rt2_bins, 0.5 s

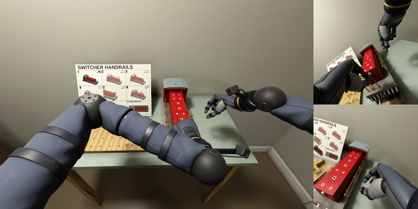R 535 -231 977, 4 42 -90, 100 0 5, 4, tips 15 32 125, 16 60 125, 6 43 74, -10 40 66, -21 39 59. L 434 -118 961, 40 -1 -92, -91 -10 -40, 0, tips 15 -41 124, 16 -55 126, 7 -44 66, -10 -42 59, -22 -41 53. Base. Camera 135 -2 1376, 76 -2 -65, -2 -100 0

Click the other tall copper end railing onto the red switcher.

0 128 128 128 128 128 128 243 128 128 128 128 128 128 128 128 128 128 128 128 128 128 128 142 106 118 128 128 128 254 128 128 128 128 128 128 128 128 128 128 128 128 128 128 128 128 128 128
